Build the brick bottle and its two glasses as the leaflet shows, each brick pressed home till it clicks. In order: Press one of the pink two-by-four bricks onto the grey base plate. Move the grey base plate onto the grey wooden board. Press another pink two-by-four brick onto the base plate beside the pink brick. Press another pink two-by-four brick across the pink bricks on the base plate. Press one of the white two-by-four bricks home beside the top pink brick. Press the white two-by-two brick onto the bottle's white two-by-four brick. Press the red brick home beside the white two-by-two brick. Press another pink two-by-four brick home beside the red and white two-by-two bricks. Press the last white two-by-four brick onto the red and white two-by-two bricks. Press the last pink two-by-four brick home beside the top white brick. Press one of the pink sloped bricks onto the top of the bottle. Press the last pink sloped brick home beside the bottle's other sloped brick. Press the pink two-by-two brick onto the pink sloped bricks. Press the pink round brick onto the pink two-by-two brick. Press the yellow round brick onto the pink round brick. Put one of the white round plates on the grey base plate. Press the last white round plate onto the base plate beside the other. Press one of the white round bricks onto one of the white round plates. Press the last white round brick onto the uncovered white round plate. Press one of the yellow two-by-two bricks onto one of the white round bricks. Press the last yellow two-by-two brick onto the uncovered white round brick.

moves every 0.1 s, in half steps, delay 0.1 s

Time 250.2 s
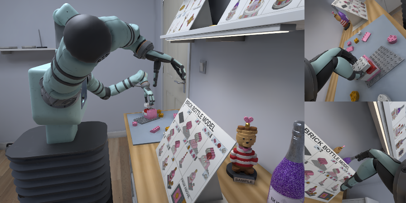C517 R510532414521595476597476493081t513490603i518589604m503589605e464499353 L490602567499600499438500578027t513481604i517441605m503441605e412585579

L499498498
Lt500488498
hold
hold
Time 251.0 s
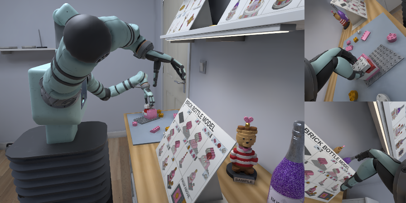C517 R510532414521595476597476492081t513490603i518589604m503589605e464499353 L491602567499600500438499578027t513481605i518441605m503441605e412584579

Lt500494498i500504499m500502499
Lt500492498
Lt501488498i499506499m501503499
Lt501484497i499510498m501505499
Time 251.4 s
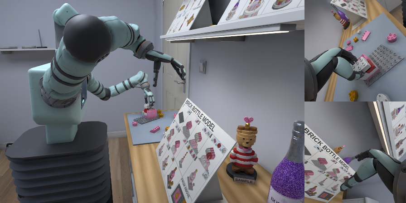C517 R510532414521595476597476492081t513490603i518589604m503589605e464499353 L491602567499600500438499578028t513481604i518441605m503441605e412584579

Lt502483496i499511497m500506498
Lm500507498
Lt501487497i500509498m500506499
L497498497t501488497i500508498m500505499
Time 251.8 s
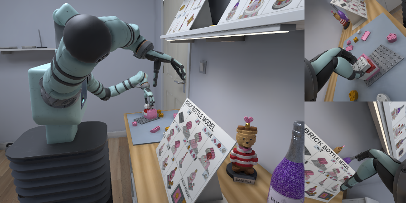C517 R510532414521595476597476492081t513490603i518589604m503589605e464499353 L491602567499600500438499578026t513480604i517442605m503441605e412584579

L495500493497498499500t501490498i500507499m500504499
L495502491495496498500t500491498i500506499
L495504493t500492499m500503499
L497504497t500493499i500505499
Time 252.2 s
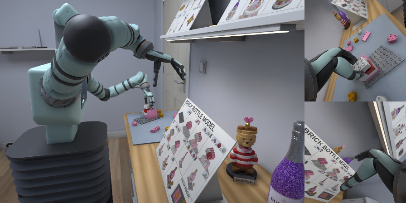C517 R510532414521595476597476492081t513490603i518589604m503589605e464499353 L490602566500600498436502577027t513481604i518441606m503441605e411586578

L497502499t500493499
L497500497t500494499i500504499m500502499
L497500497t500495499i500503499
L497500497
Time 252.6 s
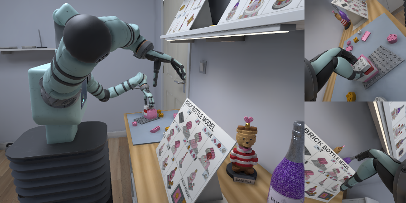C517 R511532414521595476597476492081t513490603i518589604m503589605e464499353 L490604565500600498436502577028t513482605i518441605m503441605e410587578

L497500499t500494499
L497500499t501491498i500505499
L497500499t501488497i500507498m500504499
Lt501487497i500508498
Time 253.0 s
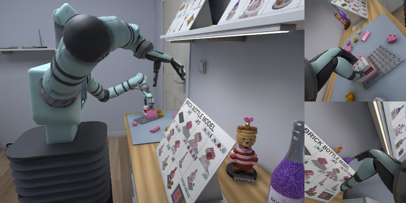C517 R510532414521595476597476492081t513490603i518589604m503589605e464499353 L490604565500600498436502577028t513481604i518441605m503441605e410587577

Lt501487497i499509498m500505499
Lt501486497
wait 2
Lt501487497i500508498
Lt501488498
Lt501489498i500507499m501504499
hold
L501496502500502500500t501490498
L501496502497502499500t501491498i500506499m500503499
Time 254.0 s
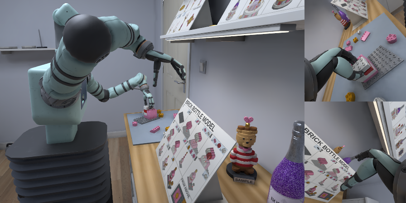C517 R510532414521595476597476492081t513490603i518589604m503589605e464499353 L490604565500600498436502577027t513481604i517441605m504441605e411587578

L501496502497502499500t501492498
Lt501493499i500505499
L500498500i500504499
L499502498
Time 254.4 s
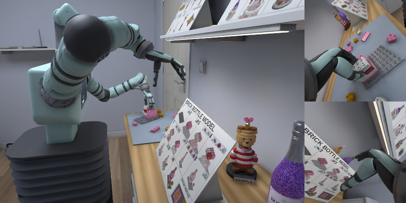C517 R511532414521595476597476493081t513490603i518589604m503589605e464499353 L490604566500600496437503578028t513481604i518441606m504441605e411586578

L497502499
L497502499t500491499i500505499
Lt501491498
hold
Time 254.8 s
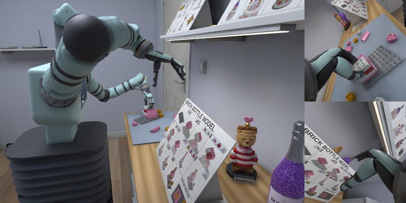C517 R510532414521595476597476492081t513490603i518589604m503589605e464499353 L490604566500600497437503578027t513481604i518442605m504441605e411587577

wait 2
Lt501489498i500506498
Lt501488497i499507498m500504499
hold
Lt501486497i500508498
Lt501489498i500506499m500503499
L497498499t500497500i500502500m500501500
L497496499t500501500i500499500m500499500
L497488499t500501500i500499500m500499500
L497480499t500502500i500498500m500498500
L499480498503500501500t500502500i500498500m500497500
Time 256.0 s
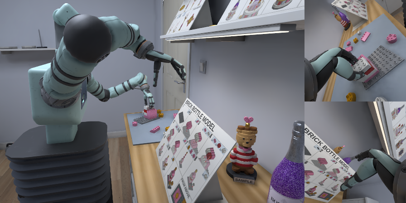C517 R511532414521595476597476492081t513490603i518589604m503589605e464499353 L490603566500600497437503578031t513483604i518440605m503440605e411586578

L499482496504500501500t500505500i500495500m500495500
L497484497504500501500t500504500i500495500m500495500
L497486497504500501500i500496500
hold
